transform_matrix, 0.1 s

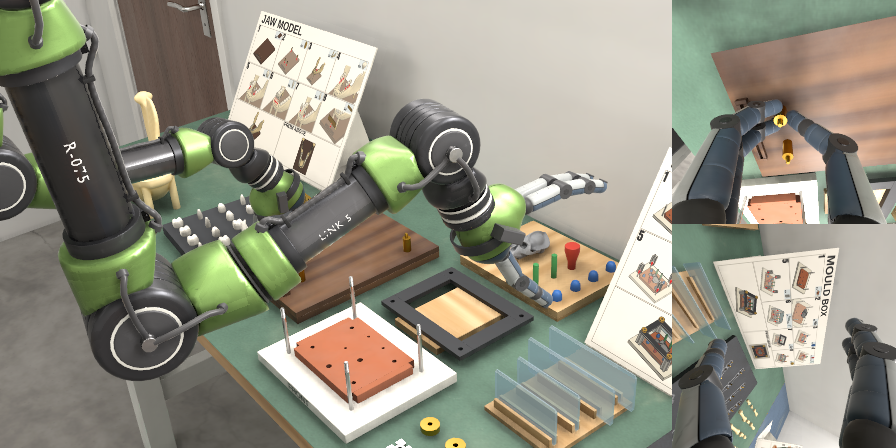R 586 -335 261, 86 -18 -48, 49 -1 87, 126, tips 0 -75 146, 12 74 147, -12 74 147. L 489 187 47, -1 0 -100, 96 -26 -1, 3, tips 0 10 145, 12 -10 147, -12 -9 146. Base. Camera -93 -938 809, 45 74 -49, 82 -57 -10
right matrix: 0.157 0.488 0.858 0.586 0.984 -0.007 -0.176 -0.335 -0.080 0.873 -0.482 0.261; gripper: 0.126; thumb: 0.000 -0.075 0.146; index: 0.012 0.074 0.147; middle: -0.012 0.074 0.147
left matrix: 0.264 0.965 -0.009 0.489 0.965 -0.264 -0.001 0.187 -0.004 -0.008 -1.000 0.047; gripper: 0.003; thumb: 0.000 0.010 0.145; index: 0.012 -0.010 0.147; middle: -0.012 -0.009 0.146
base: 0.000 0.000 0.000

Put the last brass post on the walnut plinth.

right matrix: 0.157 0.488 0.858 0.586 0.984 -0.006 -0.177 -0.334 -0.081 0.873 -0.482 0.261
left matrix: 0.264 0.964 -0.010 0.489 0.964 -0.264 -0.001 0.187 -0.004 -0.009 -1.000 0.046; thumb: 0.000 0.011 0.145; index: 0.012 -0.011 0.147; middle: -0.012 -0.011 0.146
